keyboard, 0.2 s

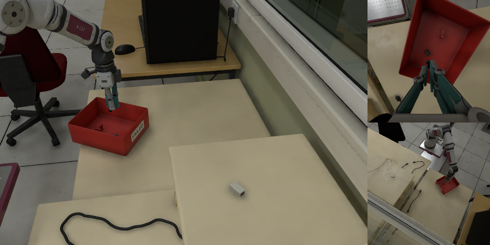R -264 679 1011, 3 100 -1, 1 1 100, 5. Camera 839, 0 60 80, 100 1 0

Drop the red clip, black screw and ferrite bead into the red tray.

> a18 f38 w18 j1 x5
